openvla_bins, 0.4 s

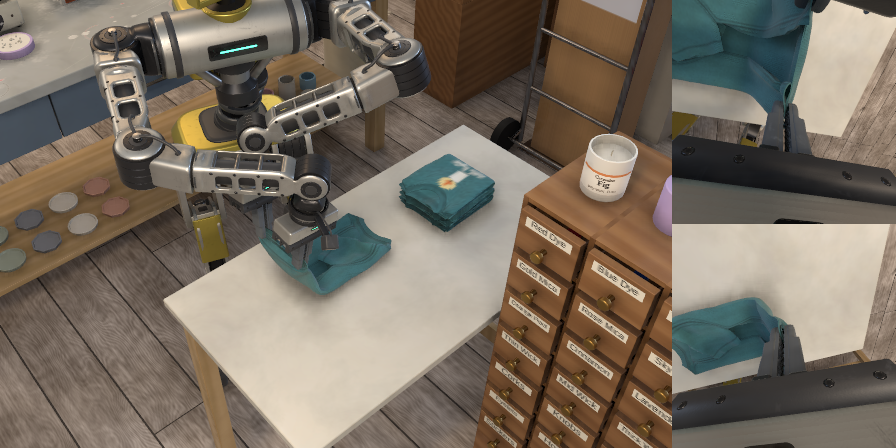R -67 67 1381, -13 70 71, -74 40 -54, 4. L -140 11 1439, 3 83 56, -75 39 -54, 4. Base. Camera 1139, -2 -72 -70

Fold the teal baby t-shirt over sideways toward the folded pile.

154 99 134 119 121 135 0 154 101 134 119 121 136 14 128 128 128
